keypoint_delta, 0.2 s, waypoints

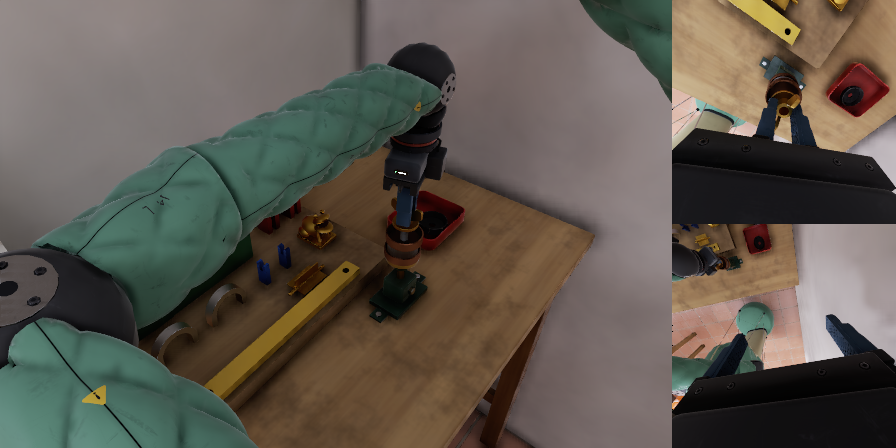R 399 -12 723, 0 100 0, 64 0 77, 110. L 98 482 603, 0 100 0, 37 0 93, 20. Camera 668, -1 64 77, 100 2 0

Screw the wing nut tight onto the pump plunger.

R499500499501499500500499500 L498506501493500481507500517
